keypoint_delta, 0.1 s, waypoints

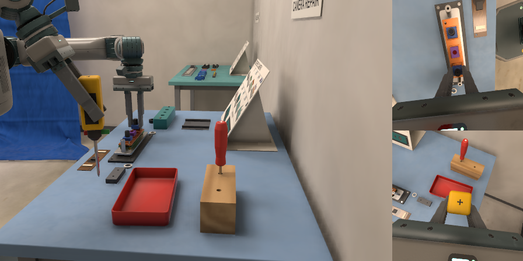R -205 170 687, 51 86 9, 16 0 -99, 42. L -213 329 1149, 0 100 0, -99 0 10, 25. Camera 402, 0 30 96, 100 0 0

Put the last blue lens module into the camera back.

R500499499500500493498501513 L500508500525499498476499503
